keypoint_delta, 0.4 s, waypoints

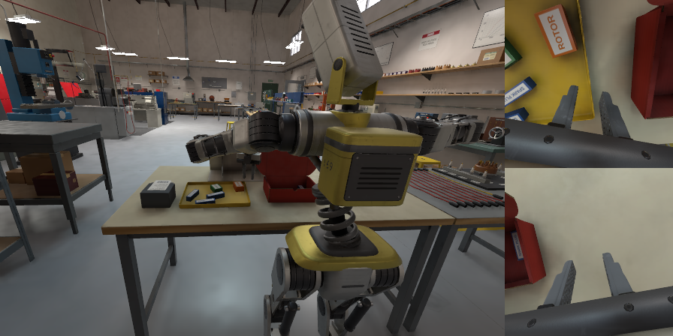R 509 282 984, -3 94 34, 100 0 9, 39. L -2 375 969, 1 100 1, 98 0 -22, 31. Base. Camera 485, 1 32 95, 100 -5 0

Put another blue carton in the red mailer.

R500500500500501500500500500 L395505475499500468501500529 B500500500
